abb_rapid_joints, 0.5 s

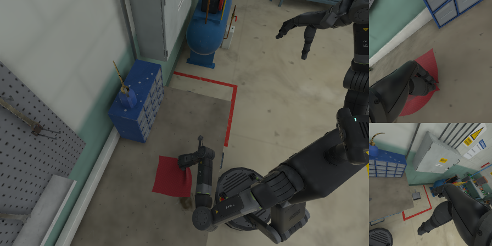R joints 153 -10 -83 24 -81 114 -142, 367 24 719, 0 0 -100, 100 0 0, 96, tips 15 -12 123, 21 106 124, 4 106 125, -13 107 122, -28 104 102. L joints 8 61 -27 118 19 -95 98, 366 421 16, 0 0 -100, -47 -88 0, 0, tips 14 -39 125, 21 -51 126, 4 -51 126, -13 -47 121, -28 -49 109. Torso joints 360. Camera 84 637 1169, 39 -27 -88, -51 -86 4
T_ROB_R: MoveAbsJ [153.0,-10.0,-82.6,24.1,-81.2,114.0,-142.1], vmax, fine, tool0;
T_ROB_R: g_MoveTo 96.0;
T_ROB_R: Set_thumb [14.9,-12.0,123.1];
T_ROB_R: Set_index [21.1,105.6,124.2];
T_ROB_R: Set_middle [3.9,106.3,125.3];
T_ROB_R: Set_ring [-12.6,106.7,121.6];
T_ROB_R: Set_little [-28.2,104.3,102.2];
T_ROB_L: MoveAbsJ [8.3,60.6,-27.1,117.7,19.4,-94.8,97.9], vmax, fine, tool0;
T_ROB_L: g_MoveTo 0.0;
T_ROB_L: Set_thumb [14.2,-39.3,125.4];
T_ROB_L: Set_index [21.3,-51.0,125.9];
T_ROB_L: Set_middle [4.1,-50.8,125.7];
T_ROB_L: Set_ring [-12.9,-47.2,121.4];
T_ROB_L: Set_little [-27.8,-49.3,109.4];
Set_torso [359.8];

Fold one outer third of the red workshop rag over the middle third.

T_ROB_R: MoveAbsJ [153.0,-9.9,-82.6,24.1,-81.2,114.0,-142.2], vmax, fine, tool0;
T_ROB_L: MoveAbsJ [16.1,53.0,-30.4,113.3,16.4,-100.9,96.6], vmax, fine, tool0;
T_ROB_L: Set_thumb [17.3,-63.9,115.6];
T_ROB_L: Set_index [19.9,-38.4,120.9];
T_ROB_L: Set_middle [4.4,-45.6,123.0];
T_ROB_L: Set_little [-27.7,-49.2,109.4];
